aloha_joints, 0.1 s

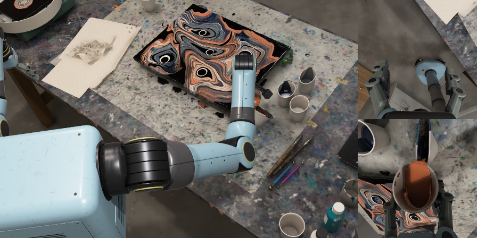R joints 23 38 71 33 -83 -57, 518 -551 907, 24 -8 -97, -68 70 -22, 48. L joints 53 0 62 0 -115 0, 615 241 1045, 0 0 -100, 0 -100 0, 104. Torso joints 549. Camera -434 -358 2124, 59 4 -81, -9 -99 -11
[0.932, 0.000, 1.084, 0.000, -2.006, -0.001, 1.00, 0.410, 0.661, 1.234, 0.580, -1.447, -0.994, 0.47, 0.549]

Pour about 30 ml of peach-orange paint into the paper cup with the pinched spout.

[0.932, 0.000, 1.085, 0.000, -2.006, -0.001, 1.00, 0.397, 0.668, 1.247, 0.599, -1.433, -0.987, 0.43, 0.549]
